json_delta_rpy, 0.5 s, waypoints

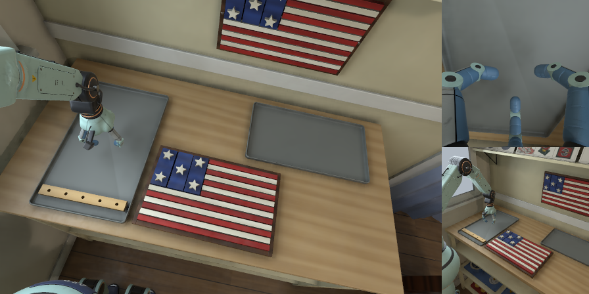R 523 35 898, 0 0 -100, 38 92 0, 59, tips 0 -35 138, 34 20 142, -34 19 142. Base. Camera 160 -308 1647, 47 -3 -88, 14 -99 10

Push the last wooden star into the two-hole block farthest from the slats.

{"arm": {"position": {"x": 3.4, "y": 9.0, "z": -24.0}, "rotation": {"roll": 0.0, "pitch": -0.1, "yaw": 0.0}, "grip": 0.63, "thumb": {"thumb_x": 0.0, "thumb_y": -18.1, "thumb_z": 8.4}, "index": {"index_x": 11.2, "index_y": 6.4, "index_z": 4.4}, "middle": {"middle_x": -12.0, "middle_y": 7.0, "middle_z": 5.0}}, "base": {"forward": 0.1, "left": 0.1, "turn_left": 0.0}}
